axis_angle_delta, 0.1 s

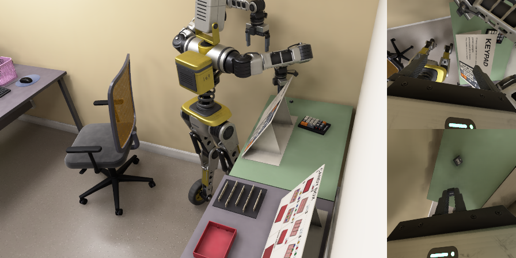R 432 -158 51, 0 0 -100, -54 -84 0, 15. L 260 -131 422, 0 0 -100, 0 -100 0, 110. Base. Camera -1010 -1199 1197, 47 64 -61, 74 -66 -12

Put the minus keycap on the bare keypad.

right position: 0.5 -1.5 0.3; rotation: 0.02 0.22 -0.98 2.3; gripper: 1.2
left position: 0.0 0.0 0.0
base: 0.0 0.0 0.0
